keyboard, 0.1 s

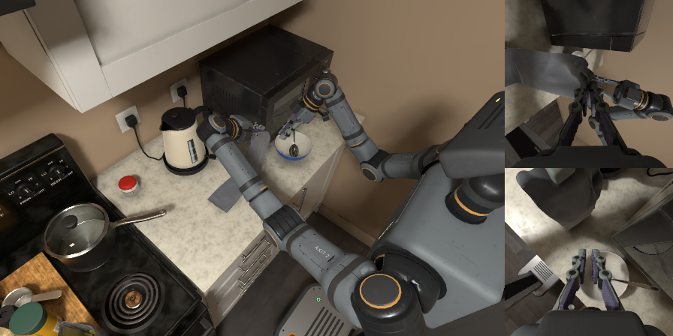R 144 735 763, -47 88 -4, -9 0 100, 10. L 47 675 718, 60 53 60, 34 -85 40, 3. Camera 1816, 3 78 63, 100 -4 0

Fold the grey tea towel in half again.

L> a6 f7 s8 k2 j1 z2
